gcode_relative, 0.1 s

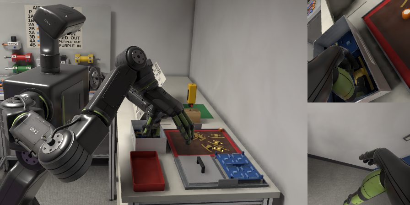R 461 -170 363, 0 0 -100, 100 0 0, 96, tips 15 -12 123, 21 106 124, 4 106 125, -13 107 122, -28 104 102. L 293 448 27, 5 -4 -100, 38 -92 5, 11, tips 18 -28 106, 17 -65 108, 6 -43 70, -10 -41 62, -22 -40 57. Base. Camera 612 -1026 754, -21 92 -33, 97 24 5

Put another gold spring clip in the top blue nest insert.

T2 G91 G1 X0.0 Y0.0 Z0.0 A0.0 B0.0 C0.0 S10.9
T2 M100 (little) 0.3 0.5 1.3
